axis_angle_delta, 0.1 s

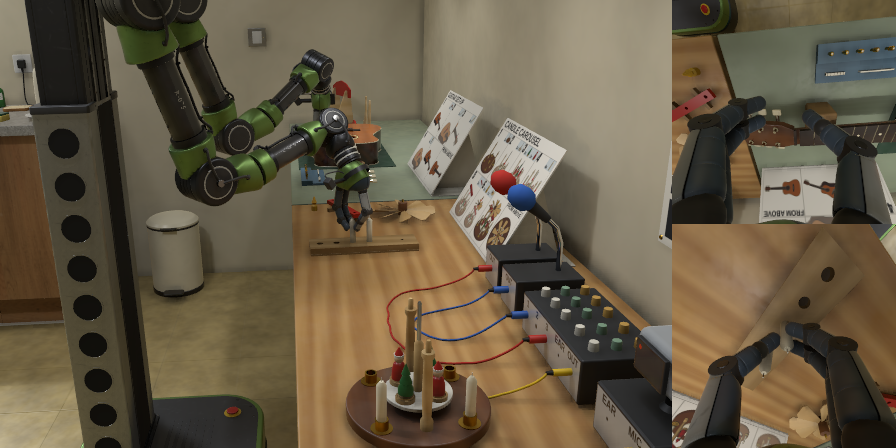R 488 2 65, 0 0 -100, -69 72 0, 6, tips 0 -12 145, 12 10 146, -12 11 147. L 443 540 173, 0 0 -100, 17 99 0, 40, tips 0 29 146, 12 -28 147, -12 -28 147. Base. Camera 353 -1539 576, 6 95 -31, 100 -7 -2

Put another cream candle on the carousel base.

right position: 0.0 0.0 0.5; gripper: 0.0; thumb: 0.0 0.5 -0.3; index: 0.0 -0.6 -0.2; middle: 0.0 -0.5 -0.2
left gripper: 4.0; thumb: 0.0 0.1 0.0; index: 0.0 0.0 0.1; middle: 0.0 0.0 0.1
base: 0.0 0.0 0.0
